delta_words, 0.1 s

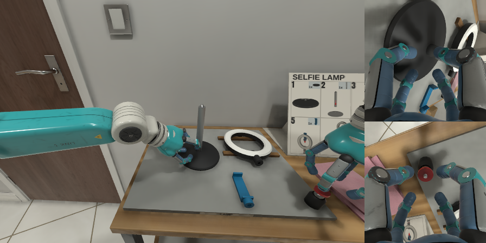R 311 235 175, 0 100 0, -41 0 91, 44, tips 0 -29 123, 29 0 123, 0 29 123, -29 0 123. L 24 275 323, 63 67 40, 2 -53 85, 35, tips 0 24 123, 24 0 123, 0 -24 123, -24 0 123. Base. Head 3 29. Camera 334, 0 48 88, 100 0 0

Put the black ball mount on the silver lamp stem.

R down 33 away 2 tipaway 0 open 1i500500500m500499500r500500500 L right 0 open 1t500500499i500500500m500500500r500500500 B500500500 E499500
